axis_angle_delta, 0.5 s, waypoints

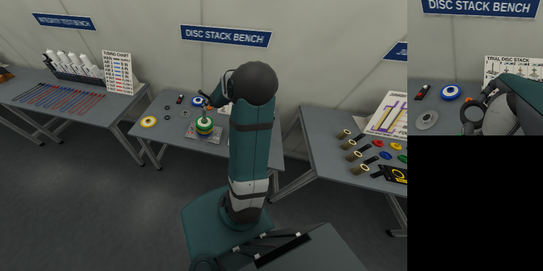R 660 -99 298, 49 38 -79, 62 -79 1, 25, tips 18 19 107, 16 74 107, 6 45 63. Base. Camera 10 148 850, 58 -21 -79, -34 -94 0

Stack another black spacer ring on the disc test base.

position: 0.2 0.9 -9.8; rotation: 0.13 0.01 0.99 1.0; gripper: 1.1; thumb: 0.1 0.8 -0.2; index: 0.1 -0.7 -0.2; middle: 0.0 0.0 0.0
base: 0.0 0.0 0.0
